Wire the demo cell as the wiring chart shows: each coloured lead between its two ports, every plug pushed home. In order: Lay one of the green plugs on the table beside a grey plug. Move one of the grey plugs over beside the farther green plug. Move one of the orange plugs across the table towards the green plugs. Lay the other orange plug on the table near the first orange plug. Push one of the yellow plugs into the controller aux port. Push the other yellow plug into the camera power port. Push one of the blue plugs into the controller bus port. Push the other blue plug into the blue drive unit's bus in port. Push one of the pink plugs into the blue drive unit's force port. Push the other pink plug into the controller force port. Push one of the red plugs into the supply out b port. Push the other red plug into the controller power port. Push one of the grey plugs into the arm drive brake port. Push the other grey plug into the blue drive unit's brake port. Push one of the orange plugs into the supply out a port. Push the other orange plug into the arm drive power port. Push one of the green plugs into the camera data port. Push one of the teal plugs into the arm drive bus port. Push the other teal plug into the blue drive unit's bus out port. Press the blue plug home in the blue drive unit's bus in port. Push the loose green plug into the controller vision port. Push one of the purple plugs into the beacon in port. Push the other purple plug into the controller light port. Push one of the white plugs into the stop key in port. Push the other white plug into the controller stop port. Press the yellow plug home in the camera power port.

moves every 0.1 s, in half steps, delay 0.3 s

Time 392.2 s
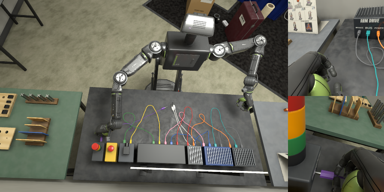C566 R437804304491594468403500526000t515537606i519553609m506545564r490542558l478541552e472738386 L696785357470593477439500579005t518468607i518439608m507456574r490460566l478461560e716721458

hold
R504496488
Rm500501499l500501500
R505496491
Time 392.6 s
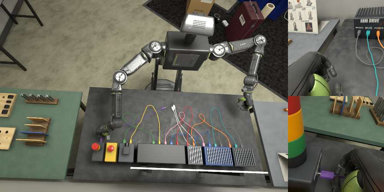C566 R437804302491592462403501526000t515538606i519554609m506545564r490543556l479541551e472737386 L696785357470593477439500579005t518468607i518439608m507456574r490460566l478461560e716721459

R507496485
R507496478
hold
hold
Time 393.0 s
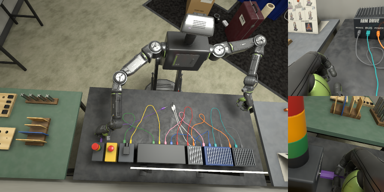C566 R437804302491592462403501526000t515538606i519554609m507545563r490543556l478542551e472737386 L696785357470593477439500579005t518468607i518439608m507456574r490460566l478461560e716721459

hold
R504496495
R501498506t503504498i501496497m500499503r500499502l500499501
R499498507t503499499i500502498r500496504l501499503
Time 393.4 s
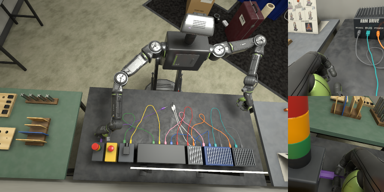C566 R437804301491592463403501526000t515538606i519554609m507546563r490543556l478542551e474738385 L696785357470593477439500579005t518468607i518439608m507456574r490460566l478461560e716721458

R499496507t502495501i499507499m500499510r500498508l501498507
R502482514t502495501i499507499m500499505r500499507l500498504
R503466522500498500500i499506500r500500505l500499502
R510456533500492500500t500498500i500502500m500500502l500500502
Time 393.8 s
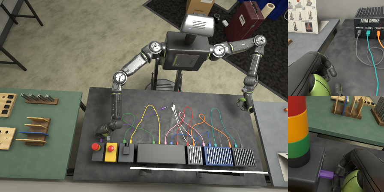C566 R438804301491592462403501525000t516538606i519554608m507545565r490541558l478541552e472738386 L696785357470593477438500579005t518468607i518439608m507456574r490460566l478461560e716721459

R522454540500482500500
R541456545500468500500r500500501l500500502
R560464549500456500500m500500502l500500501
R579474551500446500500
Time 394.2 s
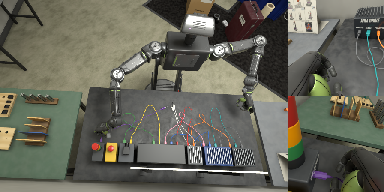C566 R439799305492592462403501523004t518533607i518562607m507544570r490540565l478540557e467734392 L696785357470593477439500579005t518468607i518439608m507456574r490460566l478461560e716721459

R595484551500440500500m500500502
R605494551500436500500l501499501
R607500548500436500500
R608502546500434500500
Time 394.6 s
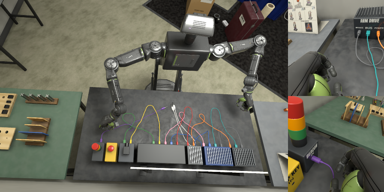C566 R452791315504592461400501492005t517532607i518562607m507543573r490540566l478540559e457730408 L696785357470593477439500579005t518468607i518439608m507456574r490460566l478461560e716721459

R610504548500434500500
R609506549502436501500
R608504551500436500500
R606504552500434500500
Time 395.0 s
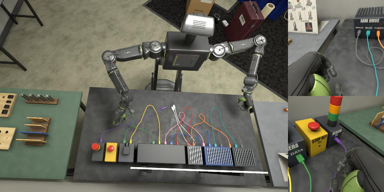C566 R475791326521592467415501448005t517532607i518562607m507544574r490540566l479539560e453730421 L696785357470593477439500579005t518468607i518439608m507456574r490460566l478461560e716721459

R606502552500434500500
R605502554500436500500e499494502
R605502554500434500500
R603502553500436500500
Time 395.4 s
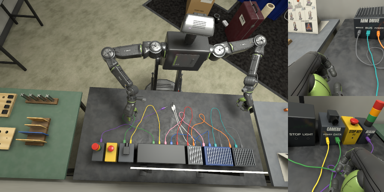C566 R499792337533593481449500414005t517532607i518562607m507544574r490540566l479539560e451730427 L696785357470593477439500579005t518468607i518439608m507456574r490460566l478461560e716721459

R601510556500438500500
R596516552500440500500e508504458
R584524545500444500500e512504449
R566532536500452500500e512506451
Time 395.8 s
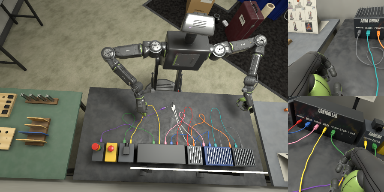C566 R522792349537593498495500400005t517532607i518562607m507544574r490540566l479539560e452730426 L696785357470593477439500579005t518468607i518439608m507456574r490460566l478461560e716720458

R546542526500464500500e513510457
R527550514498480499500e511512466
R512552507500492497500e510518477
R505534504501498498500
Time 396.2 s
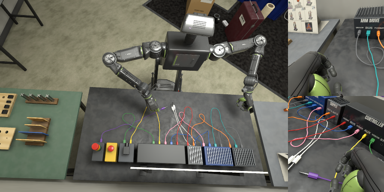C566 R541797360534593513536500407005t517532607i518562607m507544574r490540566l479539560e454731416 L696785357470593477439500579005t518468607i518439608m507456574r490460566l478461560e716721459

hold
hold
hold
hold
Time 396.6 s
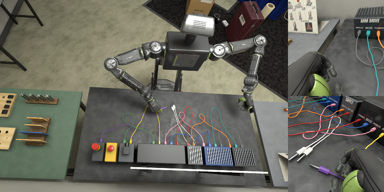C566 R545807362534593517545500411005t517532607i518562607m507544574r490540566l479539560e456734410 L696785357470593477439500579005t518468607i518439608m507456574r490460566l478461560e716721459

hold
R497500498
hold
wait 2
R511508496
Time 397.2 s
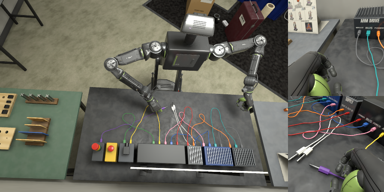C566 R545807362534593517545500410005t517532607i518562607m507544574r490540566l479539560e456734410 L696785357470593477439500579005t518468607i518439608m507456574r490460566l478461560e716721459

R525518491
R523526490
R515532494
R505530496
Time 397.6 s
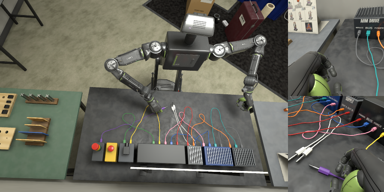C566 R546809361533593517545500410005t517532607i518562607m507544574r490540566l479539560e457735409 L696785357470593477439500579005t518468607i518439608m507456574r490460566l478461560e716721459

R500522500
R499510502
R499502502
hold
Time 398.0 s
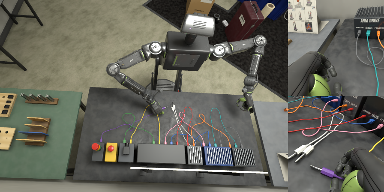C566 R549815359533593517545500410005t517532607i518562607m507544574r490540566l479539560e460739404 L696785357470593477439500579005t518468607i518439608m507456574r490460566l478461560e716721459

Rt500501500
Rt500505500i500495500
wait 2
Ri501495500
Rt500499499i500498499
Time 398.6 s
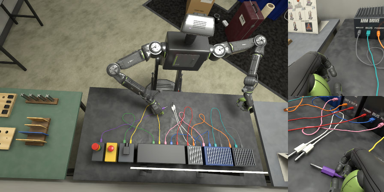C566 R549816360533593517545500410003t518534606i518561608m507544574r490540566l479539560e460740404 L696785357470593477439500579005t518468607i518439608m507456574r490460566l478461560e716721459

Rt500502497i501496497m500500497r500501498l500501498
Rt501507496i502493496r500500497l500500497
Rt501504498i501496498m500500497l501500497
Rt500502500i500498500m500500497r500500497l501500497
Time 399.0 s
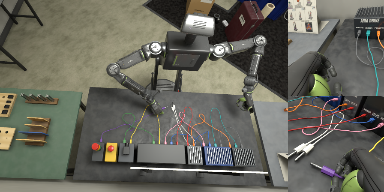C566 R549816360533593517545500410000t518536607i519556608m507544574r490540566l479539560e460740404 L696785357470593477439500579005t518468607i518439608m507456574r490460566l478461560e716721459

R500492500t500502499i499497499m500500497r500500497
R500482500t500503499i500497499m500500497r500500497l500500498
R497464500500502500500m500500497r500500497l500500498
R496452499500506500500
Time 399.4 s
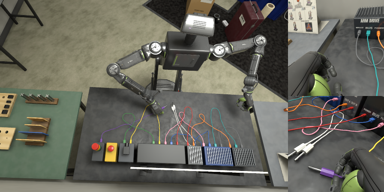C566 R549816360533593517545500410000t518537605i520554607m507544571r490540563l479539556e460740404 L696785357470593477439500579005t518468607i518439608m507456574r490460566l478461560e716721459

R492450497500518500500m500500497r500501498l500501498
R489454494500534500500
R479452484501552498500
R471448472501562498500t501504498i501496498m500501498r499501498l500501499e498494506
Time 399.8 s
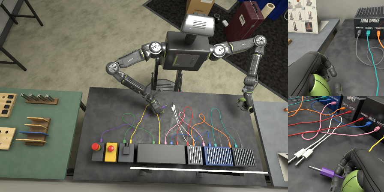C566 R549809359534593516543500410000t517537606i519554607m507544567r491540560l479539554e459737406 L696785357470593477439500579005t518468607i518439608m507456574r490460566l478461560e716721459

R463454463500566500500t501505498i501495498
R459464455500568500500t501506497l500501499
R455474450503570500500t501507497i501494497r500501499
R452482448503570500500t501508496i501493496m500500499
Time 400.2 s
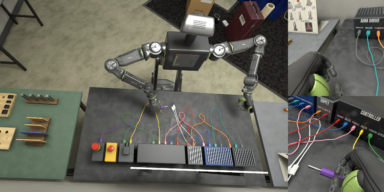C566 R545799355538593503509500400000t517537606i519554607m507544565r490541558l479540552e457737410 L696785357470593477439500579005t518468607i518439608m507456574r490460566l478461560e716721459

R451490446500570500500t501509496i501492496r500502499
R451496446500570500500e533508447
R450500444502570501500e537506443
R450502444502570501500t501509495i502492495e541512444
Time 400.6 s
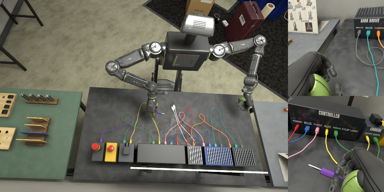C566 R535793344535593485458501409000t518538606i519553607m507545563r490542557l478541551e459738405 L696785357470593477439500579005t518468607i518439608m507456574r490460566l478461560e716722459

R453506443502570501500t501510495i502491495e543514445
R455510444502570501500e549514444
R459512442500568500500
R463516446501564498500
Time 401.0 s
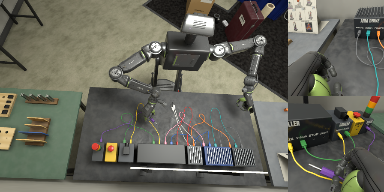C566 R524792332522593469418500443000t517538606i520553608m507545563r490543556l478541551e466740394 L696785357470593477439500579005t518468607i518439608m507456574r490460566l478461560e716721459

R470516454501556498500
R478520463500544500500
R484528465499524502500
R489534466499510502500t501507497i501494497
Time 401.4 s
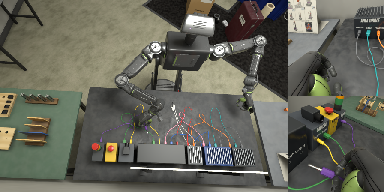C566 R515795319504593463401501490000t517538606i519553608m507545562r490543556l478541551e477744383 L696785357470593477439500579005t518468607i518439608m507456574r490460566l478461560e716721459

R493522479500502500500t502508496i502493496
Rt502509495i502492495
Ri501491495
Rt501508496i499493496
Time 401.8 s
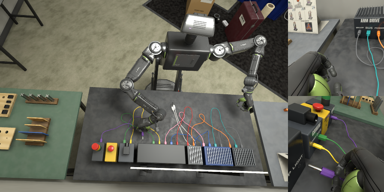C566 R511801311495593463401500512000t517538606i519553608m507545562r490543556l478541551e484747378 L696785357470593477439500579005t518468607i518439608m507456574r490460566l478461560e716721459

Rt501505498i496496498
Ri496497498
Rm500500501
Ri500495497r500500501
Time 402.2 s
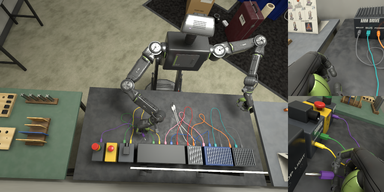C566 R510802310496593463401500511000t517538606i524552608m507545562r490543556l478541551e485748377 L696785357470593477439500579005t518468607i518439608m507456574r490460566l478461560e716721459

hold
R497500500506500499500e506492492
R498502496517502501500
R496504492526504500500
